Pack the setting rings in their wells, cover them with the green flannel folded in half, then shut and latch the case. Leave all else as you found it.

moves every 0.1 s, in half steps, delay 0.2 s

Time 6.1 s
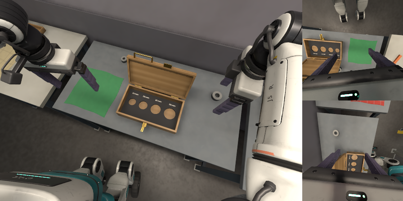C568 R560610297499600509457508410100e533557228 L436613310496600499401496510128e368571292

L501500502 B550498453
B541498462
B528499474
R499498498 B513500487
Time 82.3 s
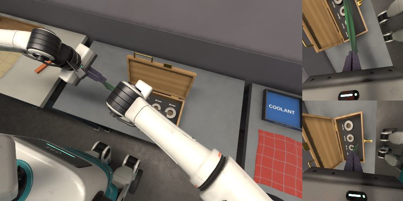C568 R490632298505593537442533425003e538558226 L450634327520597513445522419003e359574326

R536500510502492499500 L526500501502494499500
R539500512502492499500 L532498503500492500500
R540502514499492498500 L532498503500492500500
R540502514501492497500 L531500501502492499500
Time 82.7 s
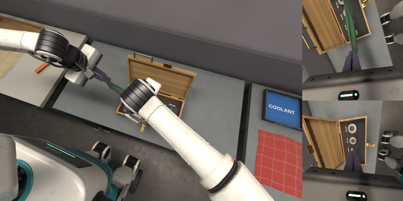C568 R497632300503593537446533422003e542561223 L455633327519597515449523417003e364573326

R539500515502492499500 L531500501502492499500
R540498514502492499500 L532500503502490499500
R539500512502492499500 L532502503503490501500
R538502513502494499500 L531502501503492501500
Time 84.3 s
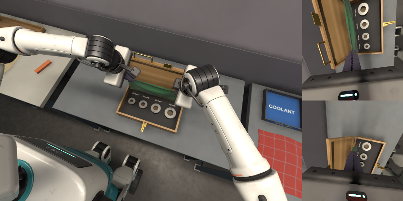C568 R528635313495592539465535413003e549574220 L481636330516596521469525408003e393573321

R500518500 L498522501
R500512500 L497516499
R500508500 L497508502
hold
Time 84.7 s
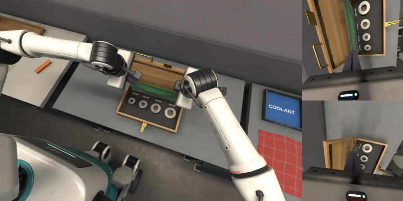C568 R529640314496592539465536413003e550575220 L482641330517596521470525408003e394575322

L498502501
hold
hold
hold
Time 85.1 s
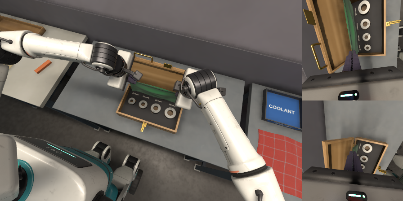C568 R529640314496592539465536413003e550575220 L482642330517596521470525408003e394575322

hold
hold
hold
hold
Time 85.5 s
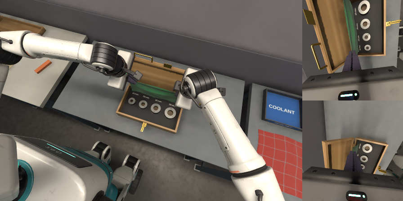C568 R529640314496592539465536413003e550575220 L482642330517596521470525408003e394576322

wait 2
R501502497499500498500 L497504499501498502500
R501508497499498498500 L497508499501496502500
R502514499 L498514501
R502518499 L501518502
R500520496500502500500e506512499 L499520498500502500500e501502502
R499520491 L497520495
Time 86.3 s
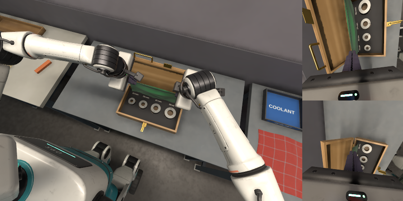C568 R529642313496592539467535413003e550576221 L482643330516596522471526408003e395576322

R496518486 L494518490
R495516484 L493518483
R493514481 L492518482
R493514481 L492518482
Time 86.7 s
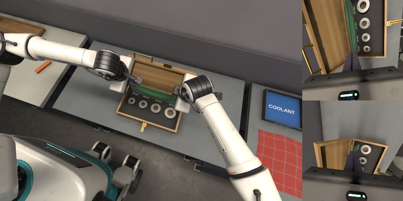C568 R528646312496592539466535413003e551578219 L482647329516596522470526408003e395577322

R493516481 L492516482
R493516481 L493516483
R495516480 L494516482498500501500
R495516480 L493514481
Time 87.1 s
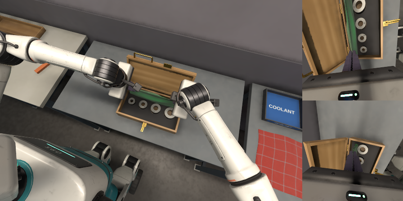C568 R527650308496592539466535413003e552580216 L480651325516596522470526408003e394577323

R496516481 L493516481
R497514483 L493516483
R494516482497500499500 L493516483
R494518482 L493516483498500501500
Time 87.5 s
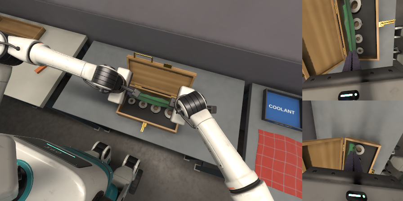C568 R525653303496592539466535413003e553582213 L479655321516596521470525408003e394578323

R495518480 L493518483
R495516480 L494518482
R496516481 L493516481
R496518481497500499500e499498491 L493516481
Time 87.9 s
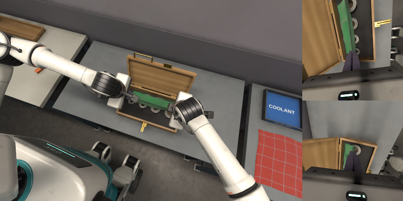C568 R524657300496592538466535413003e553583211 L478658317516597520470524408003e395579323

R494518482 L493518483499500503500
R495516484 L492518486
R495518484498500501500 L494518485498500501500
R494518482 L493520483
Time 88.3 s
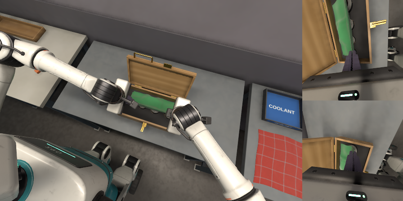C568 R523661296496593538466534412003e554584208 L476662313515597520470524408003e396580323

R494518482 L493520483
R497518483 L494518482
R497520483 L494518482
R497518483 L494518482498500501500
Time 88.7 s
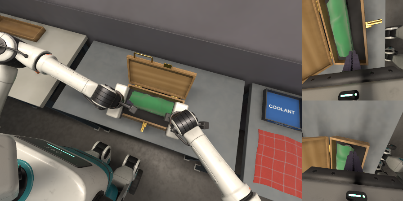C568 R521665292495593537465533412003e554586206 L475666310515597519470523407003e396582323

R495516484497500499500 L494516485
R497514488 L496512489
R499510491 L497510490
R500506493 L498508492
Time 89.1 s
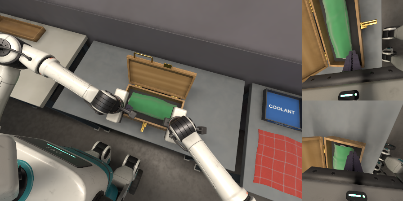C568 R521668289495593537465533412003e555588204 L474670306515597518470522407003e398583323

R500504496 Le503494498
hold
hold
L498500501
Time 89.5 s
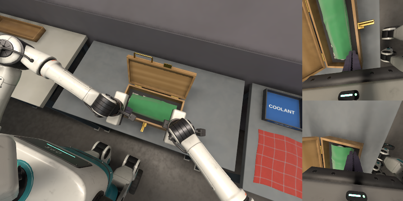C568 R520670287495593536465532412003e555589203 L474672304515597518470522407003e399583323

hold
R500498500498500501500 L497500499497500502500
R500498500495502503500 L495500499495500503500
R500500500493500504500 L495500499492500502500
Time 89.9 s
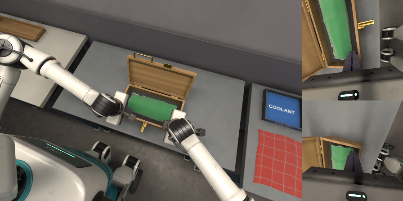C568 R520670287495593536465532412003e555589203 L473672304515597518470522407003e399583323

R498500501494500501500 L495500499492500502500
R500500500494500501500 L495500499493498504500
R500500500494498501500 L496500498495498503500
R500500500494498501500 L496500498495498503500
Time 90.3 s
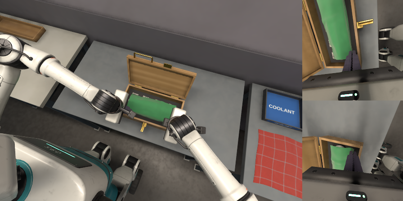C568 R520670287493595532464527411003e554587206 L473672304513598512469516406003e397584324

R500500500494498501500 L495500499495498503500
hold
hold
hold
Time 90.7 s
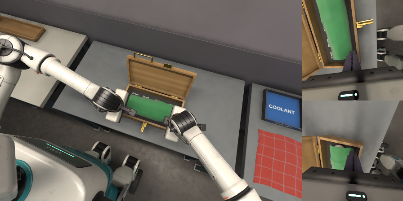C568 R519670287491596527465523409003e554586208 L472672303512599509470512405003e396585325

hold
R503500501497500499514 L498500501498500501514
R503500501497500499510 L498500501498500501510
R502500499500500500500
hold
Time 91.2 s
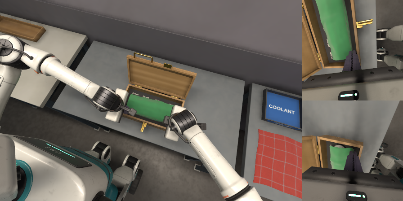C568 R519670287491596527465522409005e554585209 L472672303512599508470511405003e396585325

hold
hold
hold
hold
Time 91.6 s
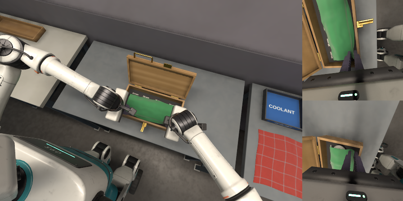C568 R520670287491596527465522409013e554585209 L472672304511599508470511405012e396585325

hold
hold
hold
hold
R500500500500500500487 L501500497500500500488
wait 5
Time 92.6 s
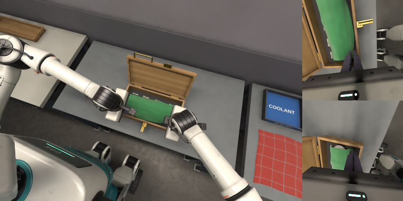C568 R520670287491596527465522409003e554585209 L472672303511599508470511405003e396585325

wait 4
L501500502
R503500501 L504500502
R505500501 L505500501
R507500500 L507500500
R507500500 L507500500
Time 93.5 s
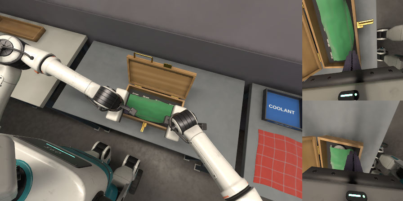C568 R520670287491596527465522409003e554585209 L472672304511599508470511405002e396586325

R507500500 L504500500
R505500501 L503500501
R503500501 L503500501
hold
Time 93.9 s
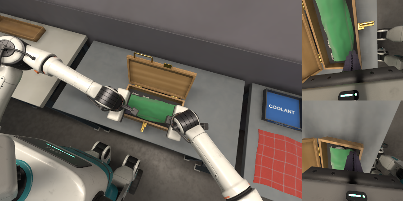C568 R521670287491596527465522409003e554586208 L474672304511599508470511405002e398586324

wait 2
R502500499 L502500499
L503500498
R503500498 L503500498
L503502498
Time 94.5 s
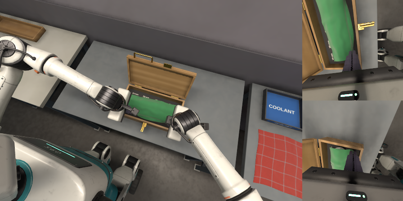C568 R522670287491596527465522409003e554586208 L474672304511599508470511405002e398586324

R503498501
hold
R500500500
hold
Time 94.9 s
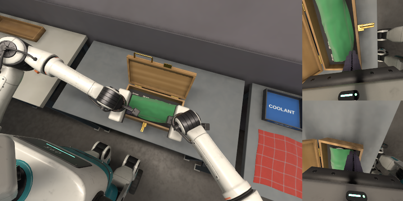C568 R522670287491596527465522409003e554586208 L475672303511599508470511405002e399586324

R500500500500500500515 L500500500500500500515
R500500500500500500513 L500500500500500500514
hold
hold
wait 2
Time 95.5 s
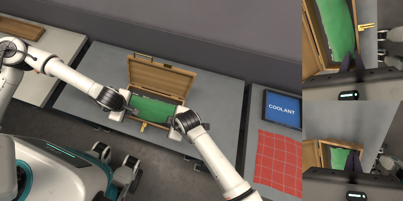C568 R522670287491596527465522409003e554586208 L475672303511599508470511405017e399586324

hold
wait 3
R500492500 L498486501
R500484500 L498472501
R498476501 L500458500
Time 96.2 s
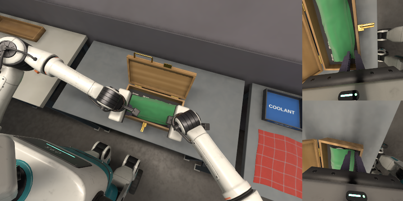C568 R522670287491596527465522409016e554586207 L475672303511599508470511405016e399586324

R500472500 L503450501
R501470502e499500494 L504448507
R500470500 L504448511502500499500
R500470500 L506450518504500495500
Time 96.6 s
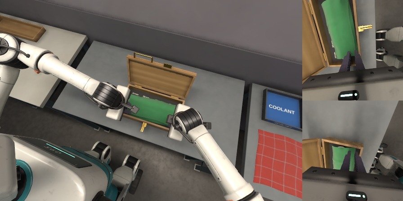C568 R522665287491596527466522409016e554585206 L475663303511599508470511405016e397582323

R500470500 L510450525507500492500
R502472499 L512454528507502492500
R504476495 L514454531508502493500
R510482490497500499500 L514454531507502492500
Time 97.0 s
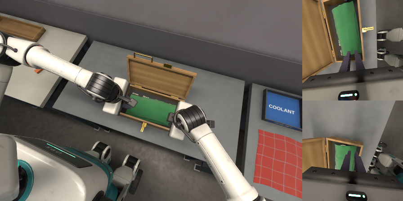C568 R522659287491596527465522409016e554584205 L476652307515598511471515406016e394578323

R513486486496500498500 L513454530508502491500e482478497
R514490480495502499500 L512454532508502491500
R517492477494502497500 L512452532508502491500
R518494476494500497500 L512452532507502492500
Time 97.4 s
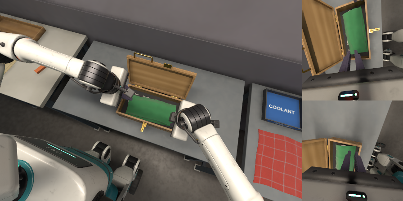C568 R524654285492596526466521409016e553584203 L479642314521596516470522407016e391574322

R519496473494500497500 L512452532507502492500
R520496475494500497500 L512452532508502491500
R518496476494500497500 L512452532508502491500
R519496473493500500500 L512456532507502492500
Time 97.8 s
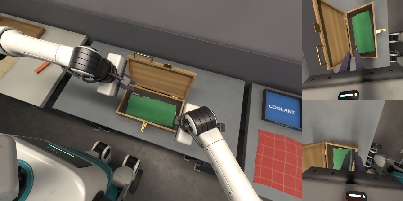C568 R528653280494597521465518408016e553586200 L481631321528594521470529409016e388570322

R521496472493500500500 L513462534507502492500
R521496472494502497500 L513468539
R520494475494502497500 L512474544
R520496475494500497500 L514480548502500499500
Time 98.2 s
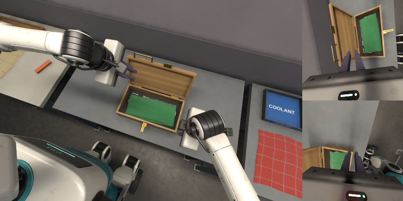C568 R532652274494598517465514407016e553588196 L484621328535590525471536411016e385569321

R520498475494500497500 L517482550
R519498473494500497500 L517484550
R519498473494500497500 L517484546
R514498480495500499500 L512488537
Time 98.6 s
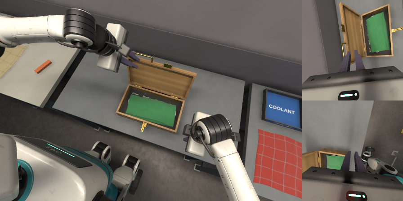C568 R537651268497599513465511407016e553591193 L487616339535590526471537412016e387569321

R509498488 L508490526
R505498493497500499500 L504494514
hold
hold
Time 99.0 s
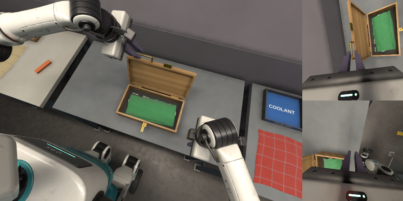C568 R540650264498600509465508407016e553594190 L490613347535590526471537412016e391570320

hold
L503504501500500500503
L504508502
L506514503
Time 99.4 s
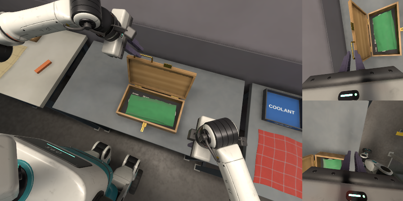C568 R540650264498600508465507407016e553594190 L490613347536590526471537412016e391570320

L507518505
L508520507
L509518508
L509518508
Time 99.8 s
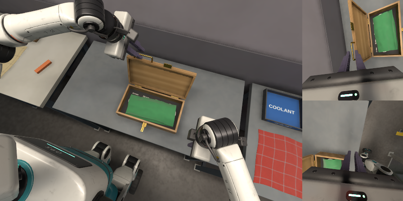C568 R540650264498600508465507407016e553593190 L491616348535590526471537412019e393572321

L509518508
L507516505
L504510502
hold
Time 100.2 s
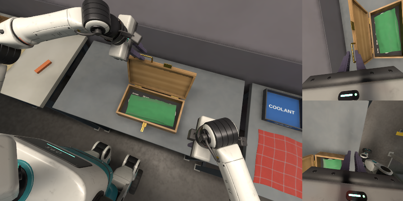C568 R540650264498600508465507407016e553593190 L493620350535590526471537412019e394574321

L500500500
hold
hold
L500500500500500500497
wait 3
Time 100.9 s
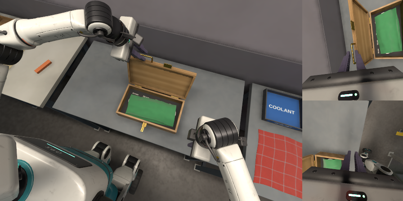C568 R540650264498600508465507407016e553593190 L494621350535590526471537412019e395575321

L500500500500500500497
hold
L500500500500500500497
hold
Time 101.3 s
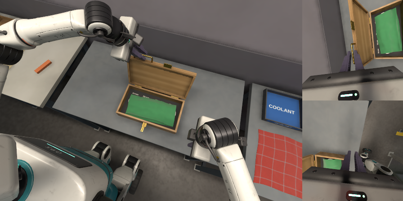C568 R540650264498600508465507407016e553593190 L494621350535590526471537412013e395575321

L500500500500500500497
hold
L501500502500500500497
hold
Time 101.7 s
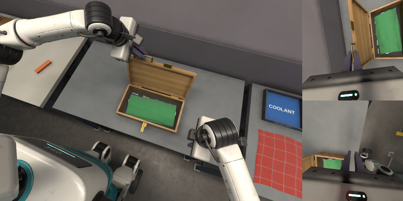C568 R540650264498600508465507407016e553593190 L494622350535590526471537412007e395575321

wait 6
L500498496
L498496489499498498500
L495494480497498499500
L491494473
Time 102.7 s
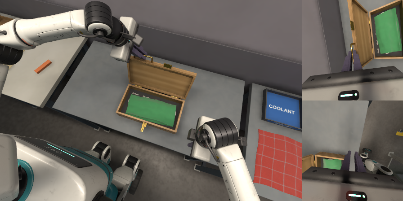C568 R540650264498600508465507407016e553593190 L494621349535590526471537412007e395575321

L491494468497500499500
L490494467496500500500e487486498
L490496467496500500507
L490496467496500500500
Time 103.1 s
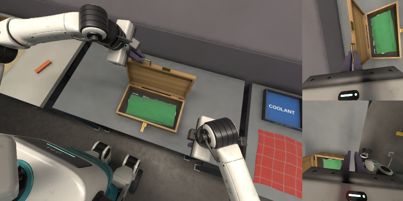C568 R540650264498600508465507407016e553593190 L492620344535590525471536411007e393573321

L489498465
L489500465496498500500
L489502465496498500500
L488502468496500500500
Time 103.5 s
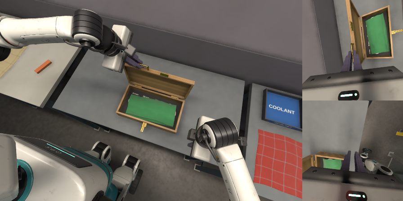C568 R540650264498600508465507407016e553593190 L489619336535591523471534411007e390570321

L490504467496500500500
L490504467
L490506467496498500500
L491506468
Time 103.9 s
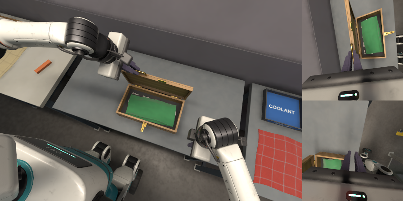C568 R540650264498600508465507407016e553593190 L487620329534592521470531410007e388569321

L491508468496500500500
L490510467
L491512468497500499500
L492512470496498500500
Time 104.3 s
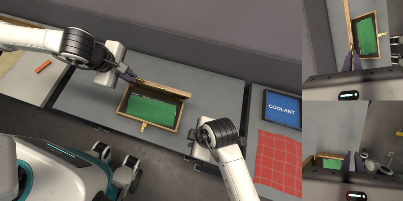C568 R540650264498600508465507407016e553593190 L484622322533593519470529409007e387568321

L492514470
L491518468497500499500
L491518468497500499500
L492518470496498500500
